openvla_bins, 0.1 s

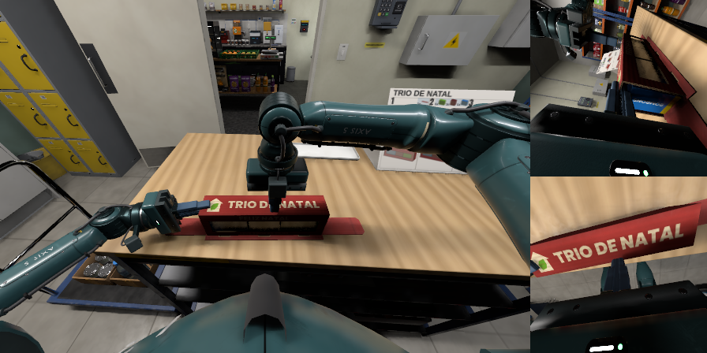R 22 67 405, 0 74 67, 100 0 0, 0. L -149 75 442, 98 -15 16, 0 74 67, 2. Base. Head 0 41. Camera 447, 0 -75 -66

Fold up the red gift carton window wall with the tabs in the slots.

128 130 131 127 128 128 0 128 128 128 128 128 128 0 128 128 128 128 128
